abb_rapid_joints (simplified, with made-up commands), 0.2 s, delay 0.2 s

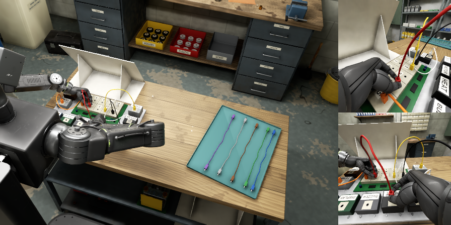R joints 61 39 -110 121 -9 -65 150, 434 -22 89, 23 63 -74, 94 -34 0, 1, tips 12 29 104, 13 48 105, 6 38 53, -8 36 47, -19 35 43. L joints 57 33 -85 65 130 -35 -22, 557 69 60, -34 -60 -73, -87 49 0, 1, tips 13 -30 105, 13 -49 105, 6 -38 53, -8 -36 47, -19 -35 43. Torso joints 851. Base. Camera -364 -618 1214, 65 17 -74, 31 -95 5
T_ROB_R: MoveAbsJ [61.3,38.9,-110.0,121.2,-8.6,-64.7,150.3], v10, fine, tool0;
T_ROB_R: g_MoveTo 1.4;
T_ROB_R: Set_thumb [12.1,29.0,104.1];
T_ROB_R: Set_index [13.3,48.4,105.3];
T_ROB_R: Set_middle [5.5,37.7,52.6];
T_ROB_R: Set_ring [-8.3,36.1,46.9];
T_ROB_R: Set_little [-18.6,34.7,42.9];
T_ROB_L: MoveAbsJ [57.2,33.4,-84.8,64.7,130.5,-34.6,-22.3], v10, fine, tool0;
T_ROB_L: g_MoveTo 0.8;
T_ROB_L: Set_thumb [13.0,-30.2,104.5];
T_ROB_L: Set_index [13.2,-49.3,105.3];
T_ROB_L: Set_middle [5.7,-37.8,52.9];
T_ROB_L: Set_ring [-8.3,-36.2,47.0];
T_ROB_L: Set_little [-18.6,-34.8,42.9];
Set_torso [850.8];
Set_base [0.0,0.0,0.0];

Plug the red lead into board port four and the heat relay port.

T_ROB_R: MoveAbsJ [61.3,38.8,-110.0,121.2,-8.5,-64.7,150.3], v10, fine, tool0;
T_ROB_R: g_MoveTo 0.0;
T_ROB_R: Set_thumb [13.7,40.0,100.4];
T_ROB_R: Set_index [15.5,36.8,101.1];
T_ROB_R: Set_middle [5.5,37.7,52.5];
T_ROB_R: Set_ring [-8.3,36.2,46.7];
T_ROB_R: Set_little [-18.3,34.7,42.9];
T_ROB_L: MoveAbsJ [57.1,33.2,-84.7,64.4,130.5,-34.9,-22.5], v10, fine, tool0;
T_ROB_L: g_MoveTo 0.4;
T_ROB_L: Set_thumb [15.0,-52.3,94.5];
T_ROB_L: Set_index [17.2,-27.3,95.5];
T_ROB_L: Set_middle [5.7,-38.0,53.6];
T_ROB_L: Set_ring [-8.3,-36.3,46.8];
T_ROB_L: Set_little [-17.9,-35.0,43.6];
Set_base [0.0,0.2,0.0];
